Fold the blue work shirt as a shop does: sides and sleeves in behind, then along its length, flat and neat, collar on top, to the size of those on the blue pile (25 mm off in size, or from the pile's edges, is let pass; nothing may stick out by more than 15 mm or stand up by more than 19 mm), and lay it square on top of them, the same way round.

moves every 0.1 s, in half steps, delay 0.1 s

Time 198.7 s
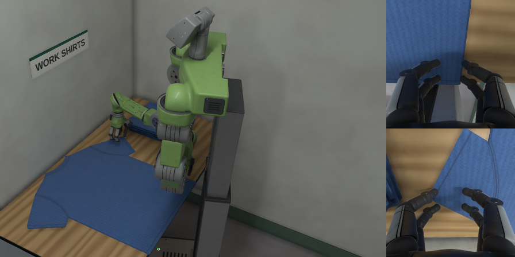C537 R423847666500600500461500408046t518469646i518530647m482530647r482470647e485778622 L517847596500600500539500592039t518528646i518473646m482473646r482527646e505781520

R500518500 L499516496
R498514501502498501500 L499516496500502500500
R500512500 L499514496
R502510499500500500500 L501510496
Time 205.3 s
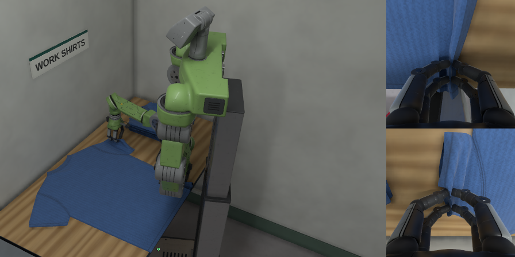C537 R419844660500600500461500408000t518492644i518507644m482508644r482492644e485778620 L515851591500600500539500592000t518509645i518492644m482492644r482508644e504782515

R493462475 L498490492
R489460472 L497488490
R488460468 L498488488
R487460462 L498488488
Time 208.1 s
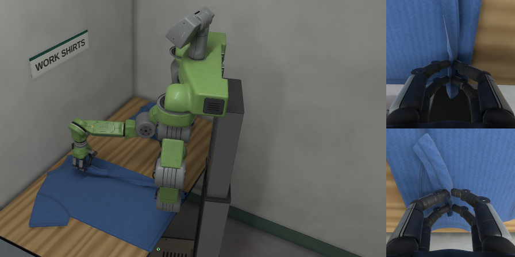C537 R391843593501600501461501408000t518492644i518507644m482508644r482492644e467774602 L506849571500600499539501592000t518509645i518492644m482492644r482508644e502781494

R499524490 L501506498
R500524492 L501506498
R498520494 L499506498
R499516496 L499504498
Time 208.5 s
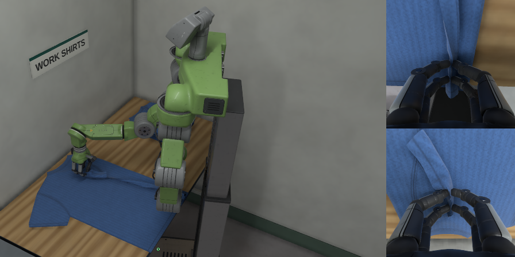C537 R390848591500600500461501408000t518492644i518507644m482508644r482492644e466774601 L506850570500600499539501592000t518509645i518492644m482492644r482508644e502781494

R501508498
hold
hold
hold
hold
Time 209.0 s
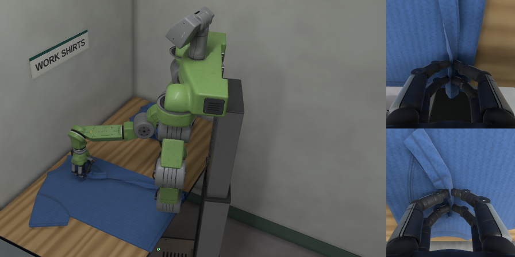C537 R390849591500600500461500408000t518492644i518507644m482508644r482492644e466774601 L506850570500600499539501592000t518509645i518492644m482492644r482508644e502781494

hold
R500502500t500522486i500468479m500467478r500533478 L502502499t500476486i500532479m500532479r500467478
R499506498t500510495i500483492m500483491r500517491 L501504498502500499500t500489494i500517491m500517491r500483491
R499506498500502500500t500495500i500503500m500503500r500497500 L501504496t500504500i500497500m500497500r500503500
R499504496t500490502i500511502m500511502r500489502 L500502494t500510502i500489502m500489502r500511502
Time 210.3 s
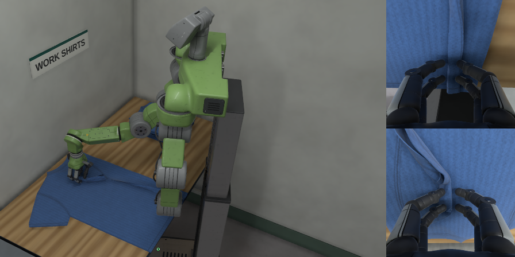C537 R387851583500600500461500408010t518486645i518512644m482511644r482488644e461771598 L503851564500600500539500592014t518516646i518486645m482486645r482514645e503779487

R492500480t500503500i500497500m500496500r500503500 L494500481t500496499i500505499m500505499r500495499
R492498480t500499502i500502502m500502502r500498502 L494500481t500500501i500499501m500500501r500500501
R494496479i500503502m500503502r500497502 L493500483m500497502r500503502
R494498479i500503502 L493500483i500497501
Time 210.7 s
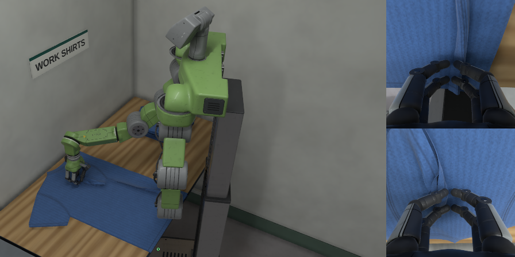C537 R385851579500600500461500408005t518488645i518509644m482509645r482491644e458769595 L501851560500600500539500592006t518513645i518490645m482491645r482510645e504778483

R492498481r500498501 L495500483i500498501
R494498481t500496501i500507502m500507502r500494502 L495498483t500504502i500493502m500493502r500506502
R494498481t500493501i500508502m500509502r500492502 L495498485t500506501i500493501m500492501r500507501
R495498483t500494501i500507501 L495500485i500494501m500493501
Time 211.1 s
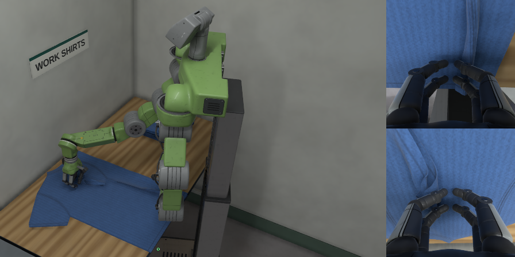C537 R383851574500600500461500408014t518485646i518515646m482514646r482486646e455767593 L500851556500600500539500592015t518516647i518485646m482485646r482515646e505777480

R493498485 L496500487
R496498487m500502500 L497498489
R497486484 L495488485
R499474484 L494476481
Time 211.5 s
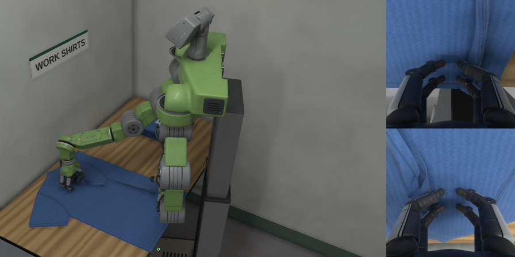C537 R382850571500600500461500408021t518482647i518518647m482518647r482482647e453765591 L498850552500600500539500592020t518519646i518482646m482482646r482518646e506776476

R502458485 L495460483
R505452488 L495454485
R505466494 L497470490
L501490498
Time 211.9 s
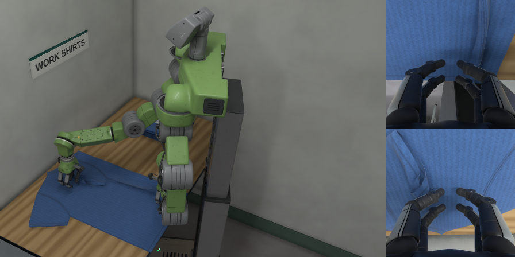C537 R382842568500600500461500408021t518482647i518519647m482519647r482482647e455766591 L497842549500600501539499592020t518519646i518482646m482482646r482518646e508773473

hold
hold
hold
hold
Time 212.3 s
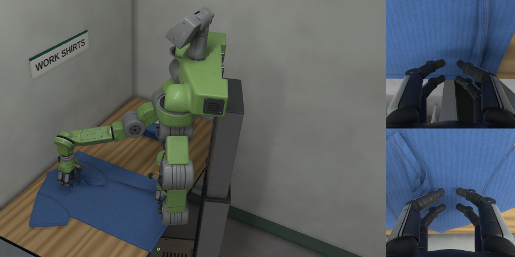C537 R382842568500600500461500408021t518482647i518519647m482519647r482482647e455765591 L497842549500600500539500592020t518519646i518482646m482482646r482518646e508773473

hold
L503500503
hold
hold
hold
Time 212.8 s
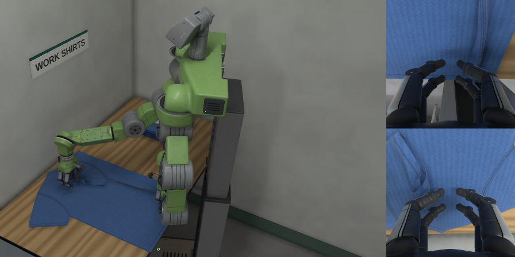C537 R382842568500600500461500408021t518482647i518519647m482519647r482482647e455765591 L497842549500600500539500592020t518519646i518482646m482482646r482518646e508773473

R510498512t500495500i500505500m500505500r500494500 L503500510t500506500i500493500m500494500r500506500
R518498524t500489500i500511500m500511500r500489500 L508500519t500512500i500488500m500488500r500512500
R524500532t500484500i500516500m500516500r500484500 L511500528t500513500i500486500m500486500r500514500
R525500534t500483500i500517500m500517500r500483500 L511504530t500509500
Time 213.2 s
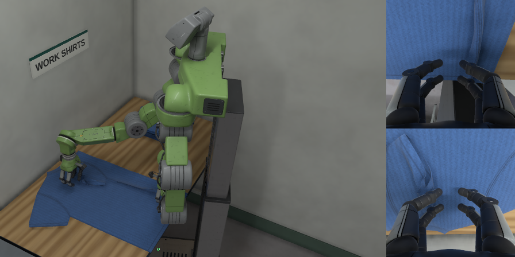C537 R385842572500600500461500408040t518472647i518527647m482527647r482473647e459769593 L498842553500600500539500592040t518529646i518473646m482473647r482527646e506774476

R527502536 L510506533
R528504538 L512508532
R526506536502500499500i500503500 L511510530
R524508530 L510512526501502502500
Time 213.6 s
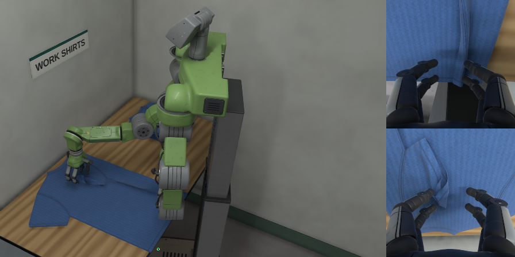C537 R390843580500600500461500408063t518460647i518539647m482539647r482461647e466773597 L500844560500600500539500592049t518533646i518467646m482467647r482533646e504777483

R518510526 L508514520
R515516521 L507516517500500500500
R512524517 L506520513
R510530514 L507524508
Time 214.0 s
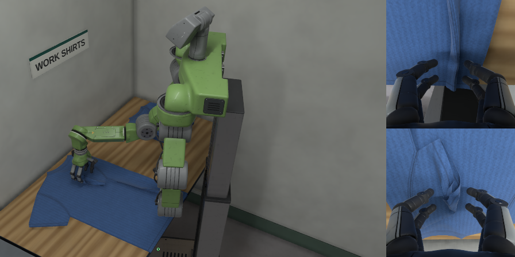C537 R394846585500600500461500408063t518460647i518539647m482539647r482461647e469775599 L501848564499600500539500592049t518533646i518467646m482467647r482533646e503779487

R507530508 L506524507
R504524505 L503518503
R501512498 L499510498
R499504490 L498502492
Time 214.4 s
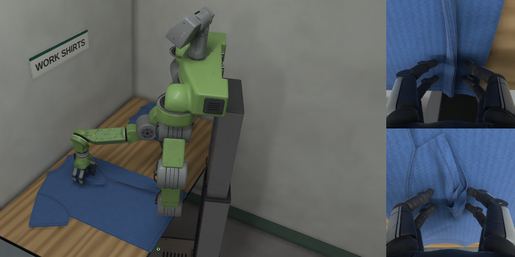C537 R394852586500600500461500408063t518460647i518539647m482539647r482461647e469776600 L502852564500600500539500592049t518533646i518467646m482467647r482533646e503780488

R495500485 L497500489
R495498483 L497500489
R495498483 L497500489
R494498481 L496500487
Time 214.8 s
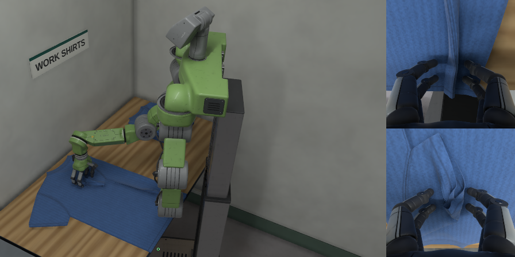C537 R393852583500600500461500408063t518460647i518539647m482539647r482460647e467775598 L501852562500600500539500592050t518533646i518467646m482467647r482533646e504779486

R494500481 L495500485
R492498480 L495500485
R491498478 L495500485
R493498477 L495500483
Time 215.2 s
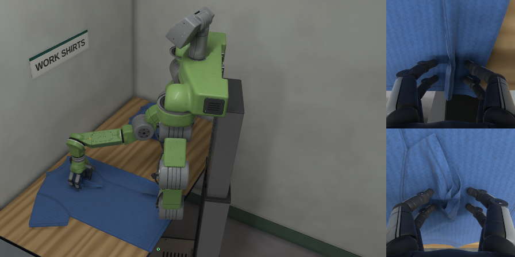C537 R391852578500600500461501408063t518460647i518539647m482539647r482460647e464773596 L499852558500600500539500592050t518533646i518467646m482467647r482533646e505778482

R493498477 L495500483
R491500478 L495498485
R491498478 L495500485
R493498477 L495500483
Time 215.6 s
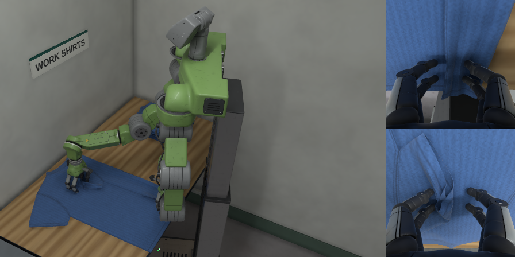C537 R389852573500600500461501408063t518460647i518539647m482539647r482460647e461771593 L498852555500600500539500592050t518533646i518467646m482467647r482533646e506777479

R493500477 L495500483
R492498480 L495500485
R492498480 L495500485
R494500479 L493500485
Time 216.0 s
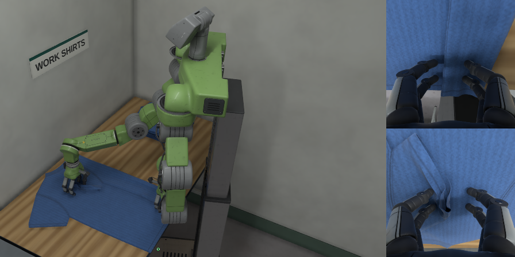C537 R387852568500600500461501408063t518460647i518539647m482539647r482460647e457768590 L496852551500600500539500592050t518533646i518467646m482467647r482533646e508776476

R494498481 L495500485
R492498481 L496500487
R495500483 L497500489
R495498485 L497500489
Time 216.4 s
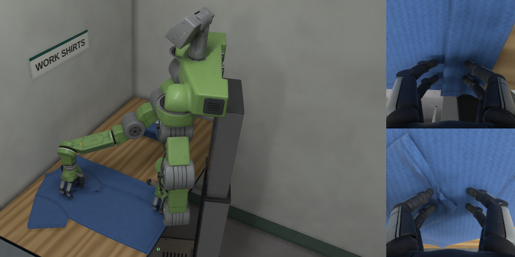C537 R385852564500600501461501408064t518460647i518539647m482539647r482460647e454765588 L495852548500600500539500592050t518533646i518467646m482467647r482533646e510775474

R496498487r500502500 L497500490
R496496487t500501500 L497498490r500500501
R498486488r500502499 L497486489
R500472487 L496472487
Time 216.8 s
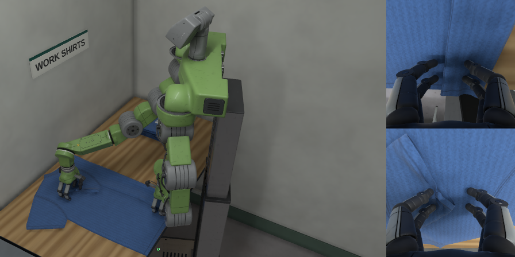C537 R384851561500600500461500408063t518460647i518539647m482539647r482461647e452763586 L494850545500600500539500592050t518533646i518467646m482467647r482534647e512773472

R502456487r500499500 L495456485r500499500
R505446488 L496448487
R505464494 L500466492
R504488499 L500488500
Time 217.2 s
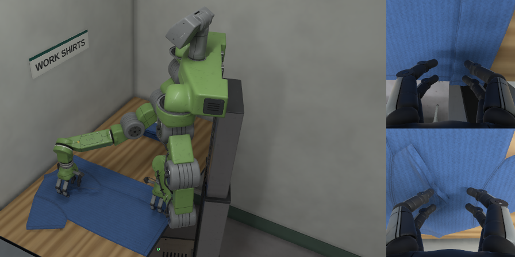C537 R384842558500600500461500408063t518461647i518539647m482539647r482460647e455764586 L493842542500600501539500592050t518533646i518467646m482467647r482533647e514770469

L501498502
hold
hold
hold
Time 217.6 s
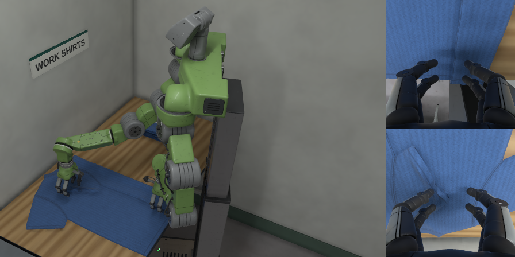C537 R384842558500600500461500408063t518461647i518539647m482539647r482460647e455764586 L492841542500600500539500592050t518533646i518467646m482467647r482533647e514770469

R506498521t500506500i500494500m500494500r500506500 L507500510t500495500i500505500m500505500r500494499
R513498542t500511500i500489500m500489500r500511500 L512500519t500489500i500511500m500511500r500488499
R517500557t500512500i500488500m500488500r500512500 L512500528t500488500i500512500m500512500r500487500
R518500568t500512500i500488500m500488500r500512500 L514502533t500488500i500512500m500512500r500488500
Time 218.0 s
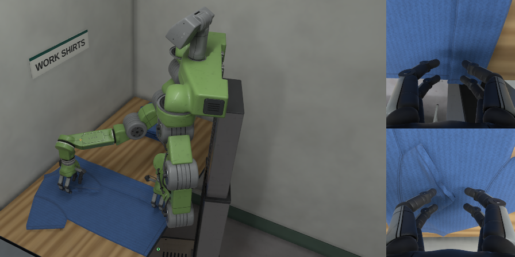C537 R386842565500600500461500408045t518470647i518531647m482531647r482469647e458768590 L494842546500600500539500592032t518524647i518475647m482475647r482524646e511772471

R521500575500498500500t500513500i500488500m500488500r500512500 L517502535t500488500i500512500m500512500r500488500
R522502579t500513500i500488500m500487500r500512500 L517504537t500497499i500504499m500504499r500496499
R522502581t500512500i500487500m500487500r500512500 L517506537t500488495i500518493m500518493r500481493
R522504579t500506500i500494500m500494500r500507500 L516506533t500497500i500503500m500503500r500497500
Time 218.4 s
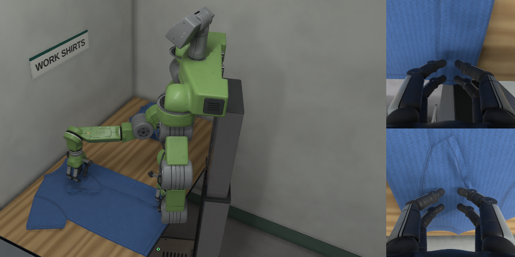C537 R390842583500600500462500408017t518485647i518517647m482517647r482482647e466773598 L497843553499600500539500592012t518514645i518486645m482486645r482513645e506775477

R523506577t500504500i500494500m500494500r500506500 L514508531t500494498i500509497m500509497r500491497
R522504575t500503499i500496499m500496499r500504499 L513510529t500487494i500519490m500519490r500481490
R523506568t500507498i500491497m500491497r500508497 L512514526t500502501i500497501m500497501r500503501
R520508561t500500499i500499500m500499500r500502500 L511516522t500495499i500507498m500509497r500491497
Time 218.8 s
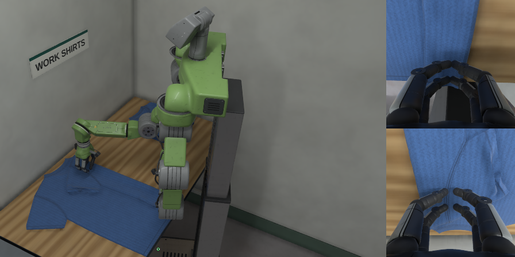C537 R395843599500600500462500408004t518491646i518511646m482510646r482489646e472776604 L500845560499600500539501592000t518507643i518495642m482494643r482505643e504777483

R517518551t500498501 L509520516t500505503i500493504m500495503r500506503
R515528542t500496501 L508524512t500498500i500504500m500504499r500495499
R514532531 L505524509t500503502i500494503m500496503r500505503
R509530524 L504518507t500502501i500496502m500497502r500504502
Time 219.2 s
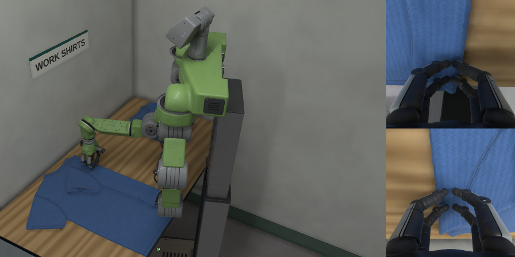C537 R398849609500600500461500408007t518489647i518511647m482511647r482489647e475778607 L501850563500600500539501592000t518509645i518494645m482492645r482506645e503779487

R506518513 L503510503
Lt500502501
Lr500502500
hold
R502500499 L502500499
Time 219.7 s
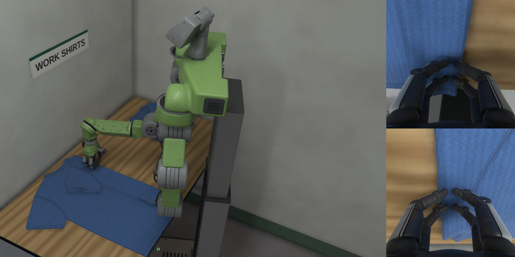C537 R399851610500600500462500408007t518489646i518511647m482511647r482489647e475778608 L501851563500600500539500592006t518512647i518489647m482489646r482511646e503779487

hold
Lr500502501
hold
R502500499
L502502499
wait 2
R502500501 L502500501
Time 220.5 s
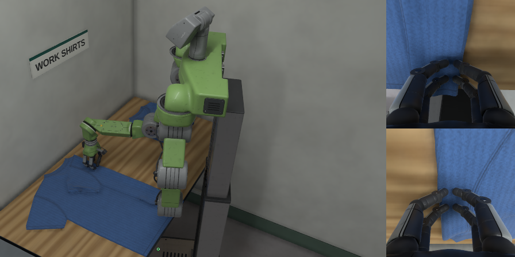C537 R399851610500600500462500408007t518489646i518511647m482511647r482489647e475778608 L502852563500600500539500592006t518512647i518489646m482489646r482512647e503779487

R503500503 L504500505
R504500507t500500501 L505500509r500501500
R505500509 L505500511
R507500508r500499500 L508502512
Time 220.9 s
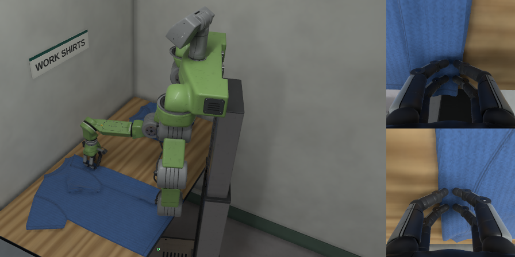C537 R399852611500600500461500408007t518489647i518511647m482511647r482489647e475778608 L502852565500600500539500592006t518512647i518489647m482489646r482511646e503780489

R507500508 L508502514
R505500511 L509500516r500501501
R505502511 L509500516m500499500
R505502511 L507500517
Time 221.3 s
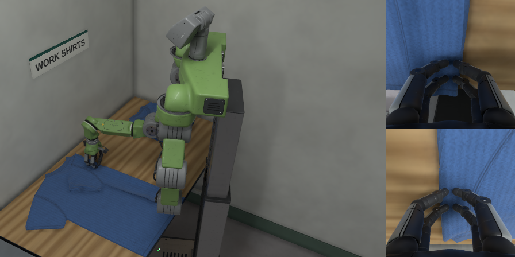C537 R400852614500600500462500408006t518490647i518511647m482511647r482489646e476778608 L504852568499600500539500592006t518511647i518489647m482489647r482512647e503781492

R508500512t500498500 L507500517
R508500512r500498501 L509500516
R507502510 L509500516r500499500
R505502511 L508502514r500499500
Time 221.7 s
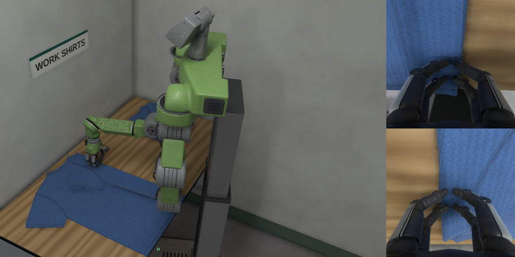C537 R401852616500600500462500408007t518489647i518512647m482511647r482489646e477779609 L505852572500600500539500592007t518511647i518489647m482488646r482512647e503781496

R505500511 L508502512
R507502508 L506500513
R506502507t501498500m500500499 L505500511r500501500
R504500505 L504502507
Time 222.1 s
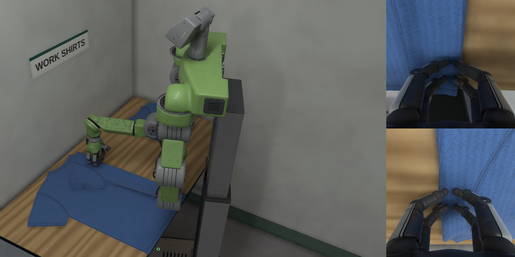C537 R402852618500600500461500408007t518489646i518512647m482511647r482489647e478779610 L506852575500600500539500592007t518511647i518489647m482488647r482511647e502782498

Ri500499499 Lt501500500
Lm500501500r500501500
Rt500499501m500500501
Rt499501500i500496499m500497499r500504499 Lr500501500
R502496499t499500500i500499500m500499500r500501499 L500492500t500506500i500494500m500495501r500507500
R504486499t499493500i500507500m500507500r500493500 L498476499t500514500i500487500m500487501r500514500
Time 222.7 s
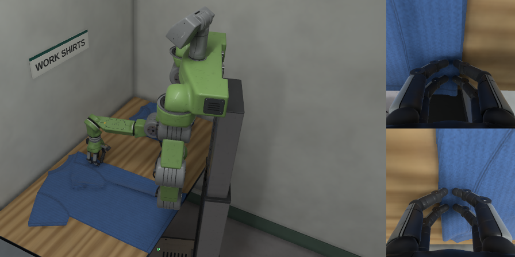C537 R402852618500600500461500408005t519489646i518509646m482510646r482490646e478779610 L506852575500600500539500592007t519511647i518489647m482489647r482511646e502782498

R504476499t500485501i500517501m500516501r500483501 L495464497499498498500t499517500i500482500m500482500r500517500
R506468498t500484501i500519501m500518501r500481501 L493458496
R506464498t500489500 L489456493i500492500m500492499
R508462498m500507500 L484454488t500502500
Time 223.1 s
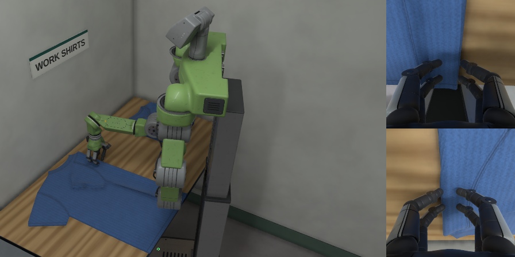C537 R403846618500600500462500408035t518474647i518524647m482524647r482475647e480779610 L505844574501600500538500592040t518528647i518472647m482472647r482527647e503780497

R511458495 L477452486
R515454493 L473450481
R519454494 L467450472
R522454496 L461450466
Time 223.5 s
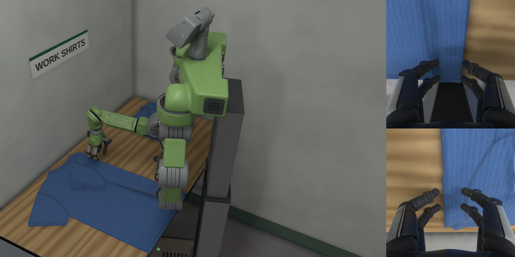C537 R405837617500600500462500408042t518471647i518529647m482529647r482471647e483778609 L499833571501600500538499592042t518529647i518471647m482471646r482529647e504777493

R525454494 L457450461
R529454493 L451454454
R533456492 L445460450
R535460492 L442464446499500502500
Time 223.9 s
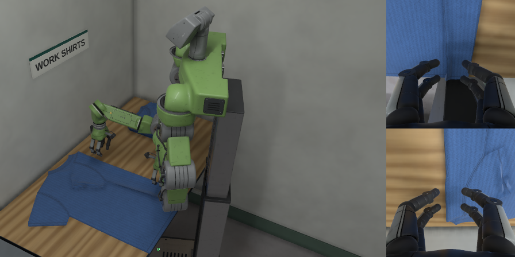C537 R411827616499600500462500408042t518471647i518529647m482529647r482471647e488777608 L488822562501600501538499592042t518529647i518471647m482471646r482529647e510772488

R538462493 L442470444
R538466493 L443476442
R536470493 L443482444
R534474494 L447488449e532496517
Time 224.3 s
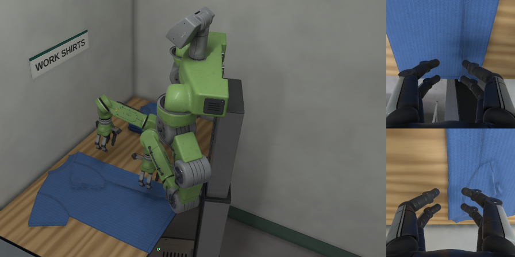C537 R419819614499600500462500408042t518471647i518529647m482529647r482471647e494775608 L475816549501600501538499592042t518529647i518471647m482471646r482529647e519768487

R530478495 L453492456
R524484497 L459496460
R516490497 L472498471
R508494498 L488500487
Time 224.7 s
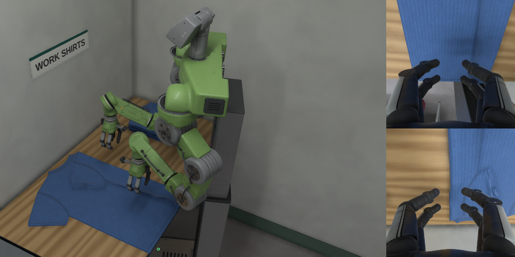C537 R424815613500600500461500408042t518471647i518529647m482529647r482471647e498774607 L465814540501600501538499592042t518529647i518471647m482471646r482529647e523767492

hold
hold
hold
hold
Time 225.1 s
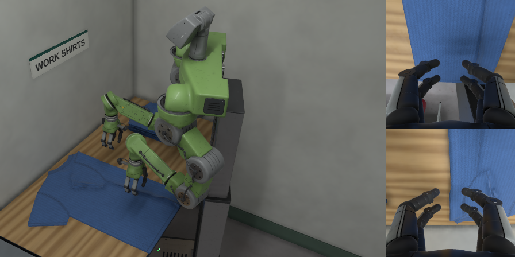C537 R425814613500600500462500408042t518471647i518529647m482529647r482471647e498774607 L464814539500600500538500592042t518529647i518471647m482471646r482529647e523767492

hold
B500502494
B500506483
R502500499 B500511470
B500515459
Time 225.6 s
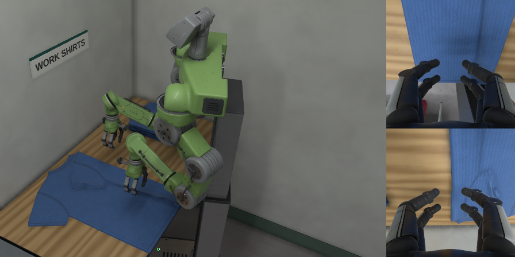C537 R427814615500600500458500409042t518471647i518529647m482529647r482471647e501774606 L464814540500600500542500591042t518529647i518471647m482471646r482529647e519767489

B501518450
B501521441
B501524434
B501526428
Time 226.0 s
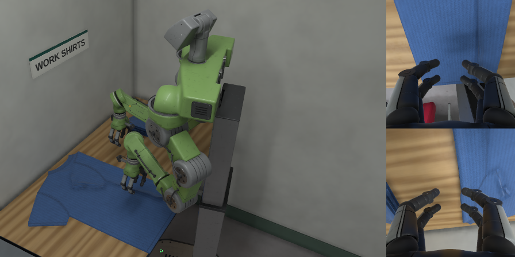C537 R437814622500600500444500417042t518471647i518529647m482529647r482471647e509774600 L461814542500600500556500583042t518529647i518471647m482471646r482529647e507767482

B501526425
B501527424
B502527426
B502526428
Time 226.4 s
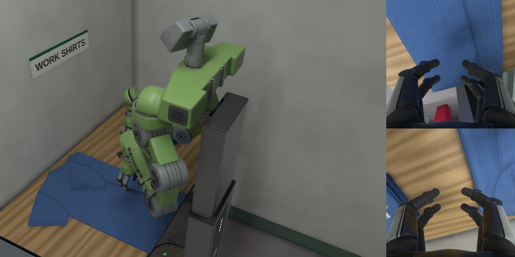C537 R453814628500600500427500432042t518471647i518529647m482529647r482471647e518774591 L458814545500600500573500568042t518529647i518471647m482471646r482529647e489767477

B501523433
L500500500 B501521439
B501519448
B500515458
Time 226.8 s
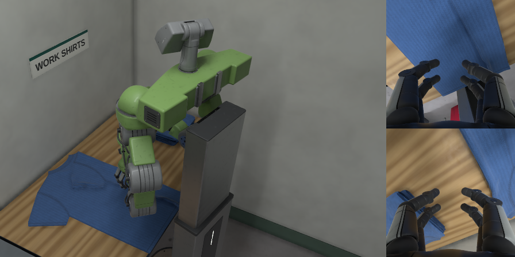C537 R467814631500600500415500448042t518471647i518529647m482529647r482471647e523774582 L455814548500600500585500552042t518529647i518471647m482471646r482529647e473767475

B500511468
B500507480
B500503492
hold
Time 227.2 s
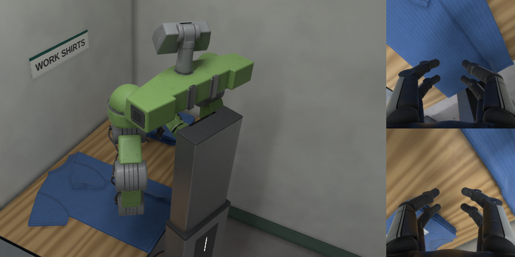C537 R473814631500600500410500456042t518471647i518529647m482529647r482471647e525774579 L454814550500600500590500545042t518529647i518471647m482471646r482529647e468767476

hold
R511508486500496500500t500505500i500495500m500495500r500506500 L485500507500498500500t500495500i500505500m500505500r500495500 B500500500
R515514468500494500500 L468502512500496500500
R518520457500492500500t500505500i500495500m500495500 L458502513500494500500t500495500i500505500r500495500
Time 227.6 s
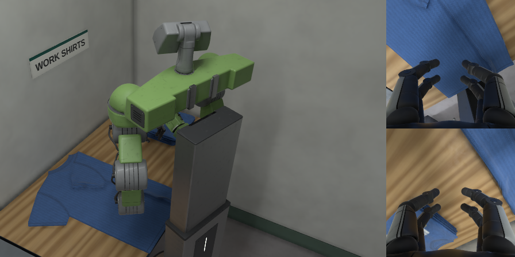C537 R475816630500600500411500454038t518473647i518527647m482527647r482473647e527775576 L452815551500600500589500546038t518527647i518472647m482473646r482527647e469767478

R521522452500490500500t500505500i500495500m500495500r500506500 L450500515501494502500t500495500i500505500m500505500r500495500
R525524444500490500500t500505500i500495500m500495500r500505500 L444502515501494502500t500496500i500505500m500504500r500495500
R526528440500490500500t500507498i500489497m500489497r500511497 L440504516501492502500t500499500i500501500m500501500r500499500
R526530434498488501500t500502500i500498500m500498500r500502500 L436506515501490502500t500493498i500510497m500509497r500491497
